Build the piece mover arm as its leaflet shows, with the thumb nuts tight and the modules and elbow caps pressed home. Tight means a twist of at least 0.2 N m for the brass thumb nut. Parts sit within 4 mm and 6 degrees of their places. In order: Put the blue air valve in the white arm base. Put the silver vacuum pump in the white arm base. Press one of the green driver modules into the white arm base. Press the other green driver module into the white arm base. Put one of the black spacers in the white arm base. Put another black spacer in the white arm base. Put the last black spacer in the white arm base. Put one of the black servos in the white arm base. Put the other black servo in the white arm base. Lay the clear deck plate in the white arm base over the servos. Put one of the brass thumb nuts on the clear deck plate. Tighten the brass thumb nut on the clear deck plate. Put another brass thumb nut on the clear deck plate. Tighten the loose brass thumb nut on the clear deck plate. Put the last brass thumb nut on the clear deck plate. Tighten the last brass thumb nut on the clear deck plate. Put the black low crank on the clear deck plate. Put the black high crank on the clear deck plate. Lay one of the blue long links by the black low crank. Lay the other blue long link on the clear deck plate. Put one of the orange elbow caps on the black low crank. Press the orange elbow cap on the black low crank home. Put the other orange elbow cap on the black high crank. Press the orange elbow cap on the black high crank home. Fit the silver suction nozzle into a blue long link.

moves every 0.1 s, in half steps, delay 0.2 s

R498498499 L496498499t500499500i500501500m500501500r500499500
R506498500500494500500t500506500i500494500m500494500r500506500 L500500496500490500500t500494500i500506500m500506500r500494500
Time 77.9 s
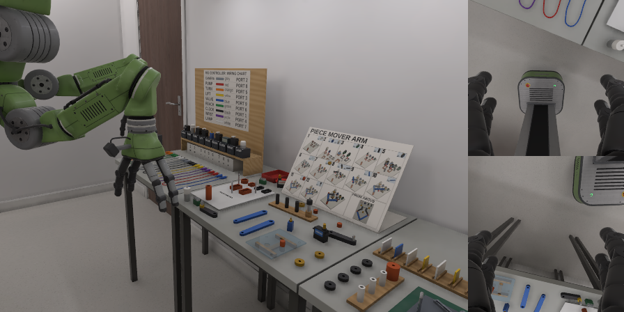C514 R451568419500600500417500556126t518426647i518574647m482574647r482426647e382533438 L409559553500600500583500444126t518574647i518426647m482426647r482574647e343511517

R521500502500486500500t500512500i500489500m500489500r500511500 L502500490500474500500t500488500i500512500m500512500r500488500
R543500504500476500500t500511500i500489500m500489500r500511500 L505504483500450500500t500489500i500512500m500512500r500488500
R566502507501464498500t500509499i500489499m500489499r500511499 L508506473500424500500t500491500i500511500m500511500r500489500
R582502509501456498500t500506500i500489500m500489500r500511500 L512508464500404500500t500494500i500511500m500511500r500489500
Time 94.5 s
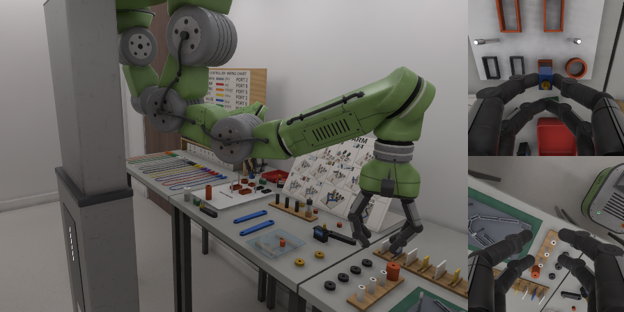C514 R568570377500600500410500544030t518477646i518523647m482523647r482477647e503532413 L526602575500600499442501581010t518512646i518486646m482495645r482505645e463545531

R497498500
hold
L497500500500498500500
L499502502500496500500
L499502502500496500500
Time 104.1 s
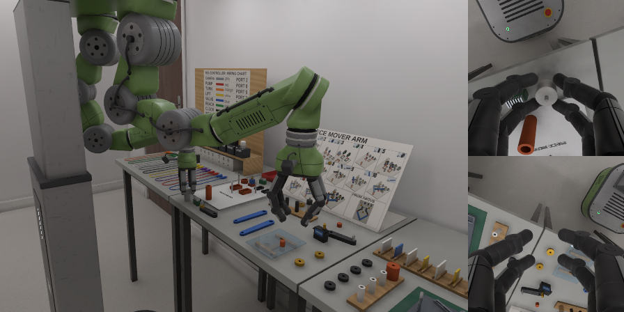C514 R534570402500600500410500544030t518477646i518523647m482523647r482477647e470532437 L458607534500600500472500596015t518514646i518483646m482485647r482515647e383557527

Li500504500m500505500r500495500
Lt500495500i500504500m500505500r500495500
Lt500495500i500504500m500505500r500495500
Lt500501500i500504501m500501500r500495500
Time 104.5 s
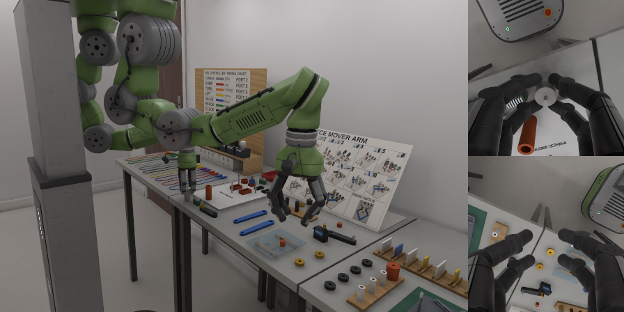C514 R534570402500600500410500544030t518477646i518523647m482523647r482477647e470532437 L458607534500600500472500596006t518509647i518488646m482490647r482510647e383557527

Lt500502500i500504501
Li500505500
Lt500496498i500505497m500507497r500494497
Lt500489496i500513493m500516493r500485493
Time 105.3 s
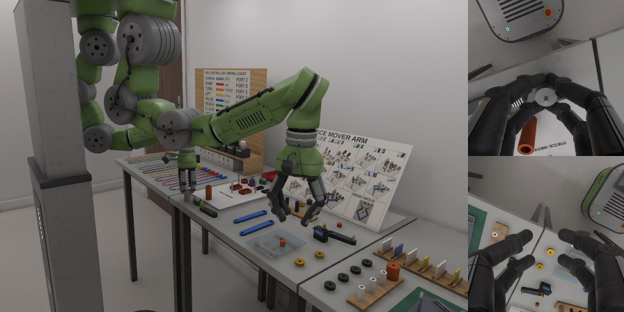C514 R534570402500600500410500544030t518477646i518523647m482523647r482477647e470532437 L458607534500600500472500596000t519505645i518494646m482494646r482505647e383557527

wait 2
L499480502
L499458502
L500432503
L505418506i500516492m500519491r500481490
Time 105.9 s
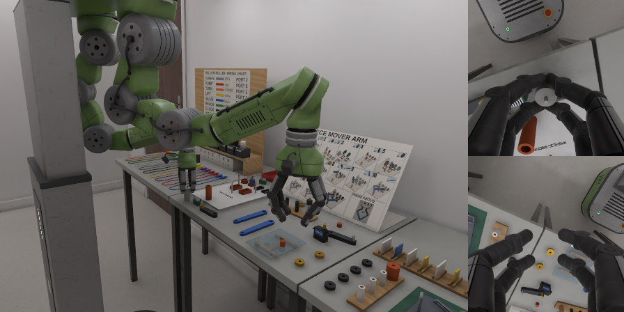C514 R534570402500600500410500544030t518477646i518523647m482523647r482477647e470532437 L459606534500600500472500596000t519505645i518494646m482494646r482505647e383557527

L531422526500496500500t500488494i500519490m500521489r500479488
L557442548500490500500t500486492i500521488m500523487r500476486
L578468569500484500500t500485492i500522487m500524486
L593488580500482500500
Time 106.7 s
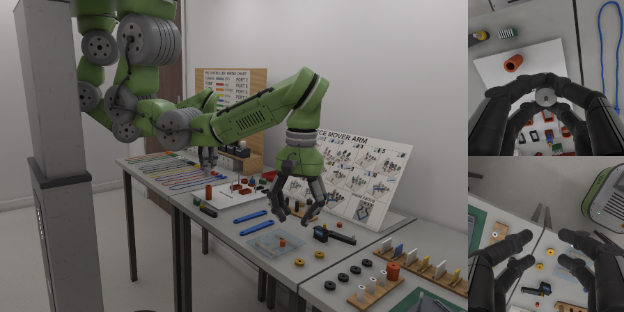C514 R534570402500600500410500544030t518477646i518523647m482523647r482477647e470532437 L479588551499600499460500592000t519505645i518494645m482494646r482505647e409549532

L597498583502482497500
L596500582502482497500
L581508571502484497500
L563520555502486497500
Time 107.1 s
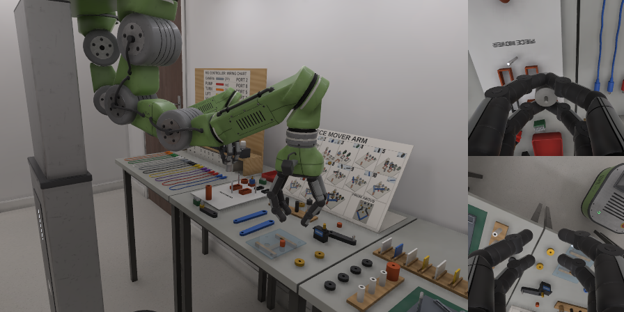C514 R534570402500600500410500544030t518477646i518523647m482523647r482477647e470532437 L500587569499600499448500585000t519505645i518494645m482494646r482505647e431544543

L541536536
L521546518501496496500
L507548508501498496500
L500544503
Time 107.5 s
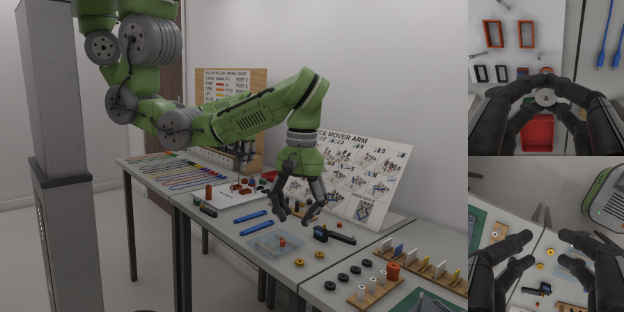C514 R534570402500600500410500544030t518477646i518523647m482523647r482477647e470532437 L514592581498600500440499580000t519505645i518494645m482494646r482505647e444537551

L498528499
hold
Lt499488494i500518490m500520489r500479488
Lt499491496i500515493m500517492r500482491
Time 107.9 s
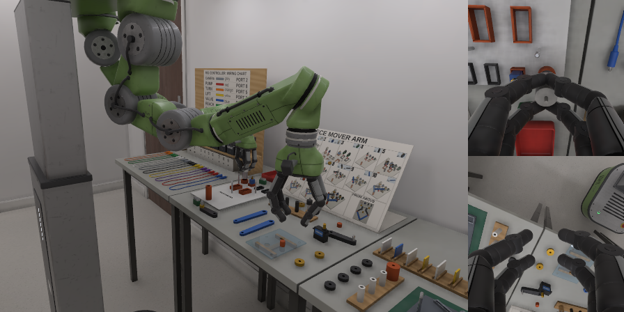C514 R534570402500600500410500544030t518477646i518523647m482523647r482477647e470532437 L515600582499600500439500579000t519505645i518494645m482494646r482505647e445539551

hold
L494500501
L493502502
Lt500490495
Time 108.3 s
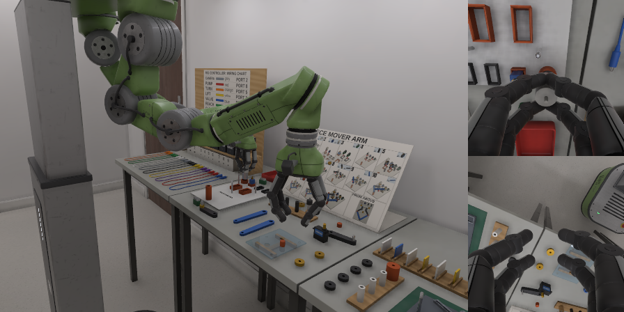C514 R534570402500600500410500544030t518477646i518523647m482523647r482477647e470532437 L515600582500600500439500579000t519505646i518494646m482494646r482505647e445539551

Lm500518491
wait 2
L497502500
L497506500
L497510500
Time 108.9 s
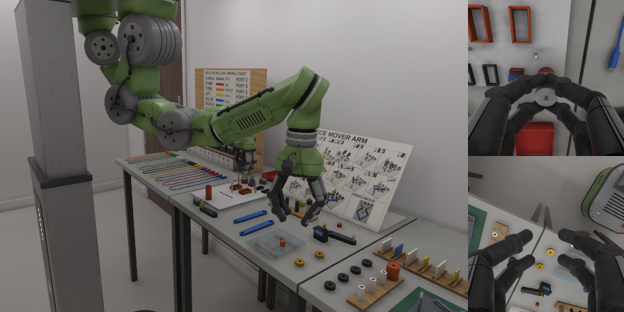C514 R534570402500600500410500544030t518477646i518523647m482523647r482477647e470532437 L515601582500600500439500579000t519505646i518494646m482494646r482505647e444540551

L497510500
L497514500
L497516500
hold
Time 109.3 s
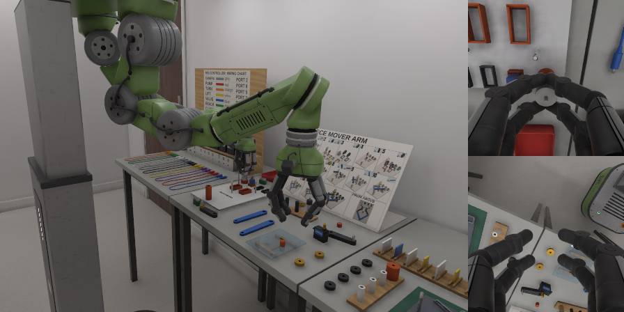C514 R534570402500600500410500544030t518477646i518523647m482523647r482477647e470532437 L515603582500600500439500579000t519505646i518494646m482494646r482505647e444540551

hold
hold
L497500500
Lm500517491
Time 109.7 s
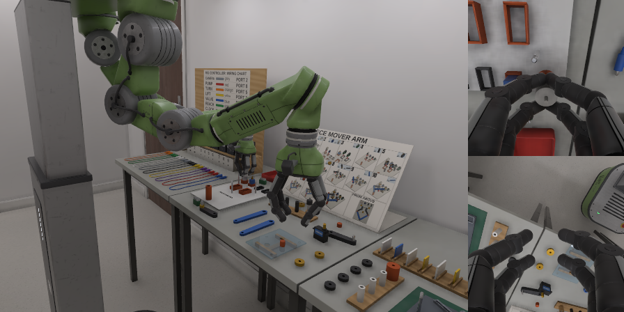C514 R534570402500600500410500544030t518477646i518523647m482523647r482477647e470532437 L515605582500600500439500579000t519505646i518494646m482494646r482505647e444540551

Lt499495497i500509495m500511494r500489494
Lt499505500i500498499m500498498r500502498
Lt499512501i500490501m500489500r500511500
Li500489501m500489501r500512500
Lt500510501i500489502m500490502r500512501
Lt500503501i500494501m500495501r500506501
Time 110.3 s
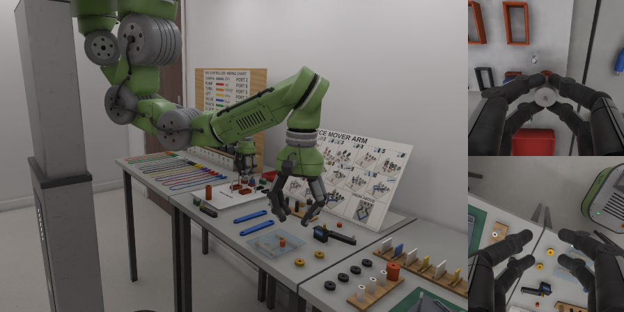C514 R534570402500600500410500544030t518477646i518523647m482523647r482477647e470532437 L515605582500600500439500579007t518512646i518489646m482489645r482510646e444540551

Lt500501500i500498500m500498500r500502500
hold
Li500501500
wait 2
L497478500
L495456496500502500500t500503500i500497500m500497500r500503500
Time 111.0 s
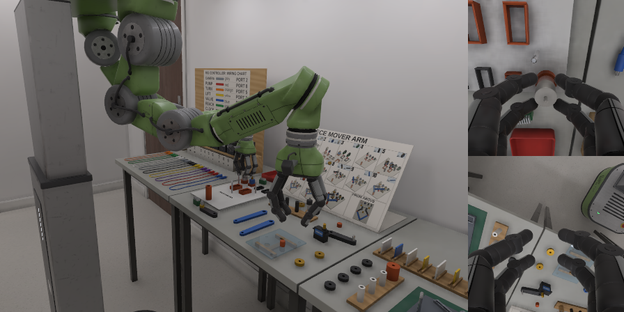C514 R534570402500600500410500544030t518477646i518523647m482523647r482477647e470532437 L515605582500600500439500579020t518518647i518482647m482482647r482518646e444540551

L484438481502514501500
L467436458503530502500m500497500
L447452427508552503500
L429478404509572504500
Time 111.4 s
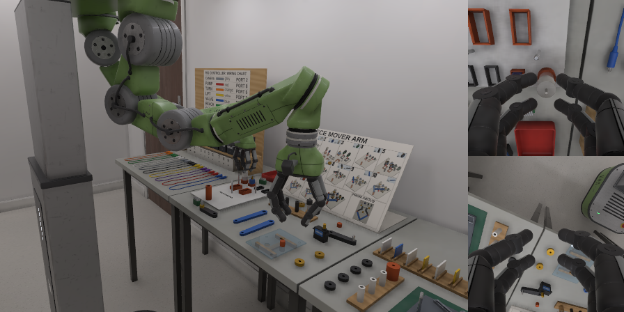C514 R534570402500600500410500544030t518477646i518523647m482523647r482477647e470532437 L514598581500600500442500582023t518520647i518481647m482481647r482520646e443540550

L419496391511580506500
L417500390511582506500
L417504390512584504500
L419504391512584501500
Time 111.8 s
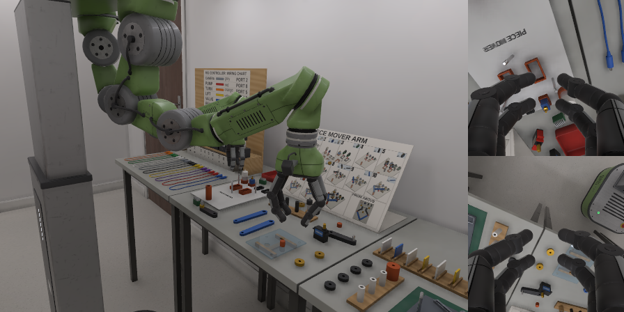C514 R534570402500600500410500544030t518477646i518523647m482523647r482477647e470532437 L502591564501600507483493598025t518521647i518479647m482479647r482521646e429547538

L417502390510584500500
L419502391510582497500
L421510398508578496500
L430518410506570495500
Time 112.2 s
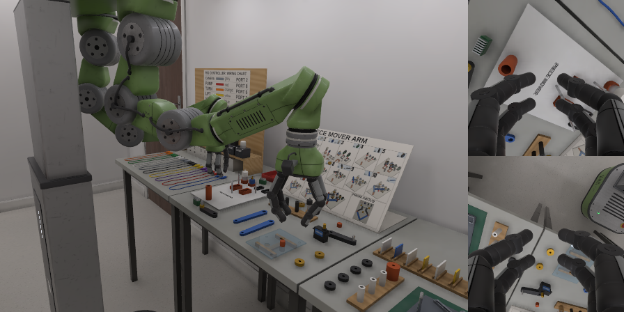C514 R534570402500600500410500544030t518477646i518523647m482523647r482477647e470532437 L486592541507599514540484590025t518521647i518479647m482479647r482521646e407552528

L448538436504550498500
L469554462501530498500
L485560484498514499500
L495550494
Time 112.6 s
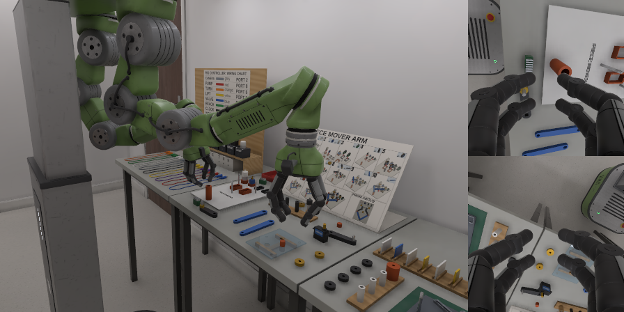C514 R534570402500600500410500544030t518477646i518523647m482523647r482477647e470532437 L472595523517597515576477561025t518521647i518479647m482479647r482521646e389555528

L498530499
hold
hold
hold
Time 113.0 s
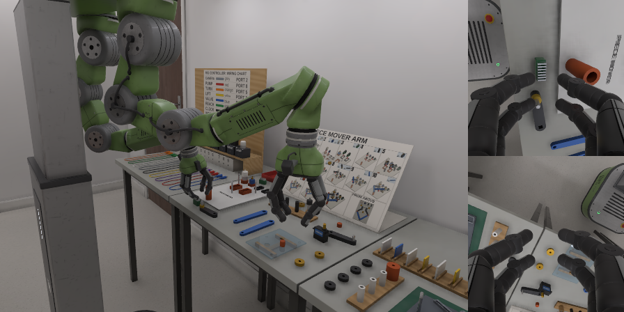C514 R534570402500600500410500544030t518477646i518523647m482523647r482477647e470532437 L471605521518597513579477556025t518521647i518479647m482479647r482521646e385557529

L496512502
L496526502500502500500
L496534502
L499530502
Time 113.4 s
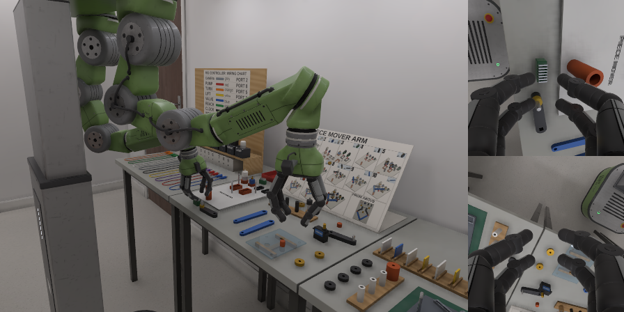C514 R534570402500600500410500544030t518477646i518523647m482523647r482477647e470532437 L471607521518597513580477556025t518521647i518479647m482479647r482521646e385558529

L499518502
L497506500
hold
L497500500t500497500i500503500m500503500r500498500
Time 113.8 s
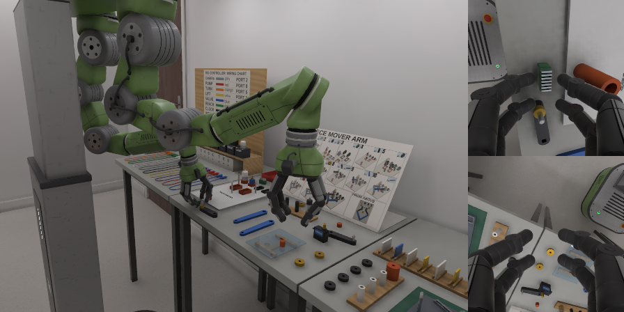C514 R534570402500600500410500544030t518477646i518523647m482523647r482477647e470532437 L471612521518597513580478556025t518521647i518479647m482479647r482521646e384559529

Lt500495500i500506500m500505500r500495500
Lt500495500
Lt500495500i500506500m500505500r500495500
Lt500495500i500506500m500505500r500495500
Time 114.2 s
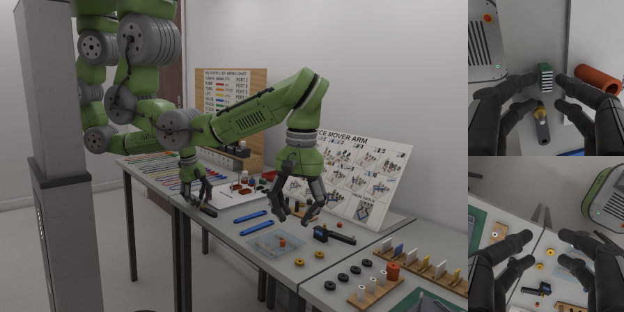C514 R534570402500600500410500544030t518477646i518523647m482523647r482477647e470532437 L471612521519597513580477556019t518517647i518483647m482482647r482518647e384559529

Lt500495500i500506500m500505500r500495500
Lt500500499i500501499m500505500r500495500
Lt500501499m500505500r500495500
Lm500505500r500495500
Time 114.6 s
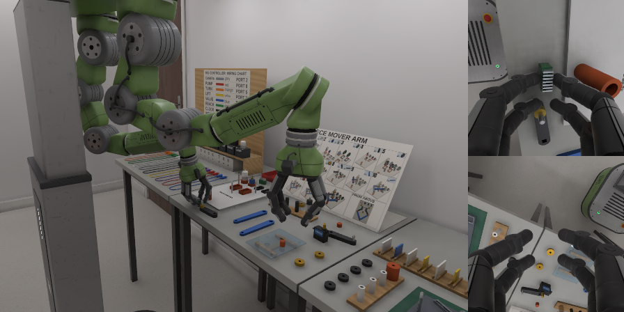C514 R534570402500600500410500544030t518477646i518523647m482523647r482477647e470532437 L471612521519597513580477556011t518513647i518487648m482487647r482513647e384559529

Lm500505500r500495500
Lm500505500r500495500
Lt500491497i500514495m500512494r500488494
Lt500483493i500524489m500522487r500478487
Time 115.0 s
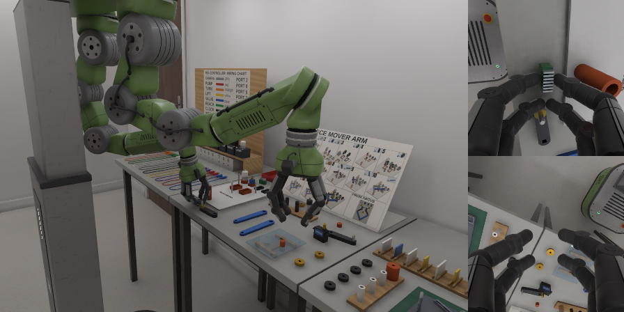C514 R534570402500600500410500544030t518477646i518523647m482523647r482477647e470532437 L471612521519597513580477556013t518515646i518486647m482492647r482507647e384559529

Lt500486494i500520491m500519489r500482489
Lt500485494i500521490m500520489r500481489
Lm500520489r500480489
Lt500485493i500522489m500521488
Lt500484493i500523489r500479488
Li500524488m500522487
L497496500t500483492m500523487r500477487
L497482500i500525487m500524486
L499462502i500526487r500476486
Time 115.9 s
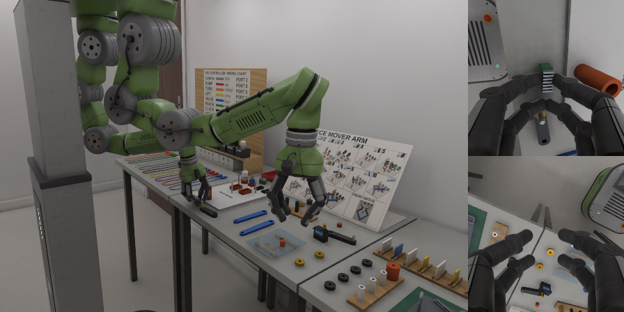C514 R534570402500600500410500544030t518477646i518523647m482523647r482477647e470532437 L471612521519597513580477556008t518512646i518489646m482495646r482505645e384559529

L501438506500496500500t500482491i500527486m500525485r500476485
L502424517500488500500t500481490i500529484m500527483r500474484
L509428544500466500500t500478488i500531481m500530480r500471481
L517442573502442501500t500476487i500534479m500532478r500468478
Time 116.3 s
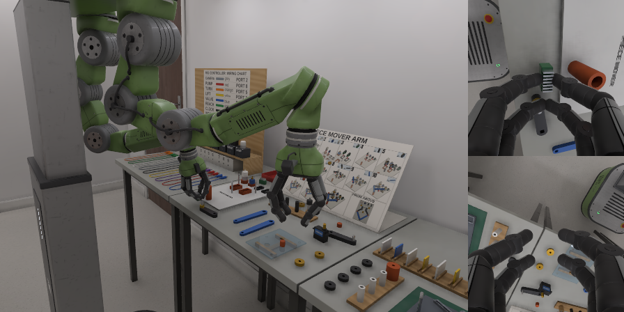C514 R534570402500600500410500544030t518477646i518523647m482523647r482477647e470532437 L471605521519597513579477556008t518512646i518489646m482495646r482505645e385557529

L524458598500424503500
L527472613499414502500
L530478620500410500500
L530478620503408500500
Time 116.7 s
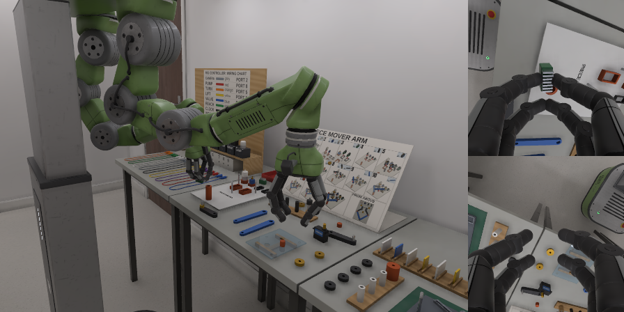C514 R534570402500600500410500544030t518477646i518523647m482523647r482477647e470532437 L474593535513597518555478580007t518512646i518489646m482495645r482505645e392555527

L530476620502408501500
L528476619502408501500
L526478615503414500500
Re500502500 L522480604503422500500e571462549
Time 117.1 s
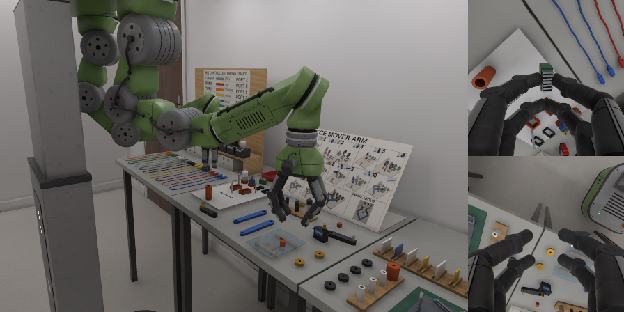C514 R534570402500600500410500544030t518477646i518523647m482523647r482477647e470532437 L480589559499598522496478598007t518512646i518489646m482495645r482505645e408551531

L515484579503440500500e556468542
L509488554501460498500e539478532
L502496527501480498500e520492517
hold
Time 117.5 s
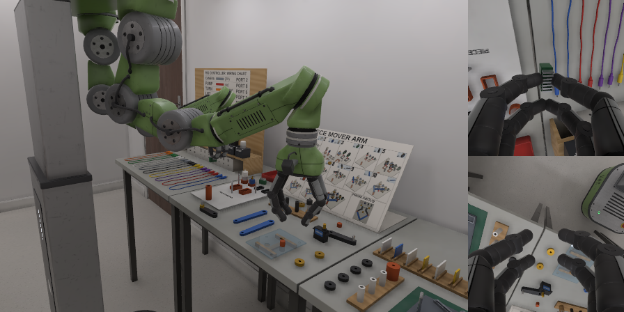C514 R535570402500600500410500544030t518477646i518523647m482523647r482477647e470532437 L485585580487597518446478581007t518512646i518489646m482495645r482505645e424544541

L497498500
hold
hold
B501493500
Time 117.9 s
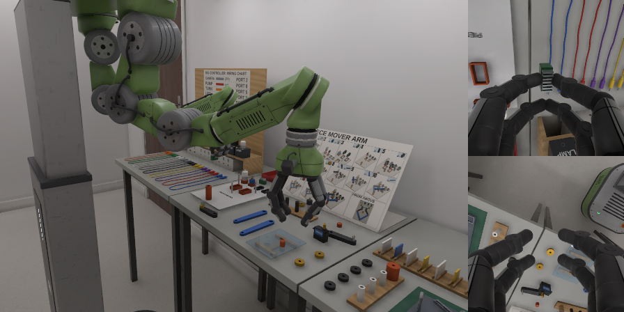C514 R534570402500600500410500544030t518477646i518523647m482523647r482477647e470532437 L485584583486597517439478576007t518512646i518489646m482495645r482505645e426543543

B503482500
B506468500
B507458500
B509450500
